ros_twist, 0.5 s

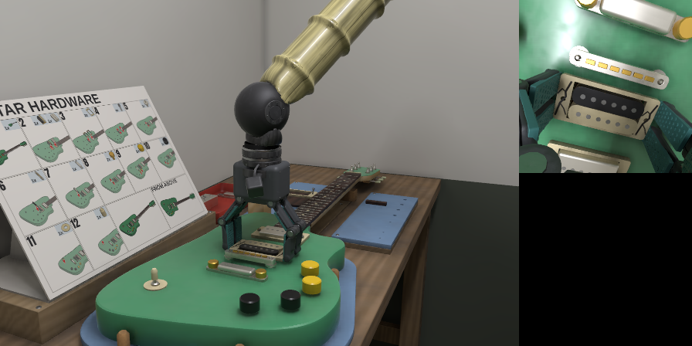R 726 -178 55, 1 0 -100, 99 -11 1, 98. Base. Camera 469 568 379, 32 -92 -24, -94 -33 0

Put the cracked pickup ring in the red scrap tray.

twist: {linear: {x: 0.051, y: -0.083, z: 0.116}, angular: {x: -0.01, y: 0.01, z: 0.26}}
gripper: {position: 0.091}
cmd_vel: {linear: {x: 0.000, y: 0.000}, angular: {z: 0.000}}
